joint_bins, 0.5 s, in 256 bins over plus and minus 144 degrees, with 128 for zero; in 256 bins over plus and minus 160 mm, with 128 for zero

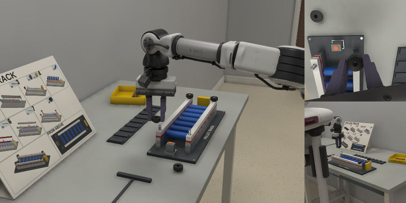R joints -57 111 86 93 69 93 -115, 758 69 943, 0 0 -100, 98 -22 0, 26. Torso joints 530. Base. Camera 812 1077 1354, -4 -94 -34, -100 4 -1

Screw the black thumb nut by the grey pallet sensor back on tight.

129 127 128 131 129 127 100 1 128 128 128 128
